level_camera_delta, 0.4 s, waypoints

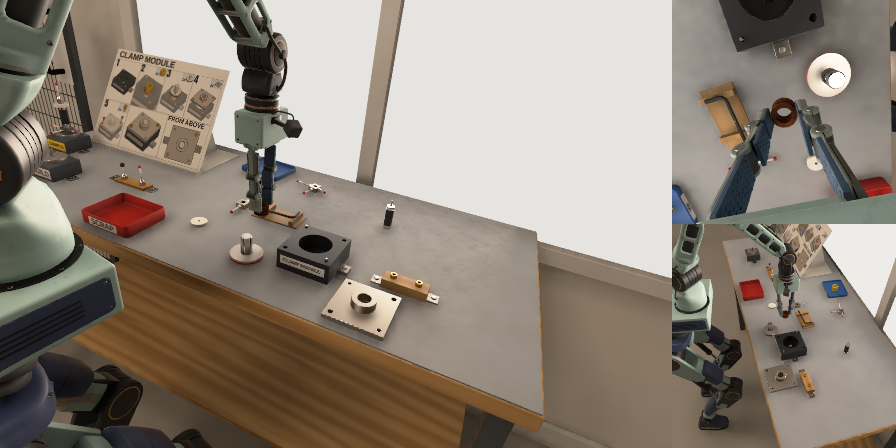R -115 369 733, 1 100 0, -40 0 -91, 31. Base. Camera 468, 5 49 87, 99 -11 0

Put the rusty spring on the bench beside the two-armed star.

R455548530500500501491 B500500500
